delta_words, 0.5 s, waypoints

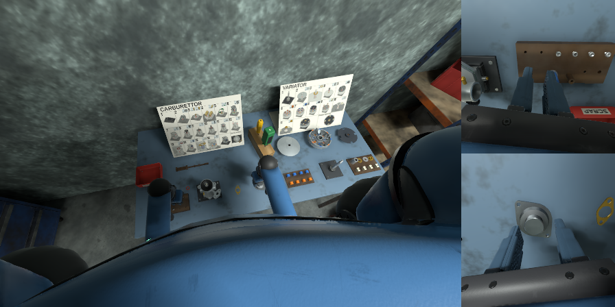R 149 876 288, 0 100 0, -95 0 -31, 47. L -249 834 179, -1 100 1, -100 -1 -4, 19. Base. Camera 930, 0 89 46, 100 0 0

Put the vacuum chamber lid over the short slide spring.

R right 0 L left 37 down 32 near 16 tipnear 1 ccw 10 B500500500
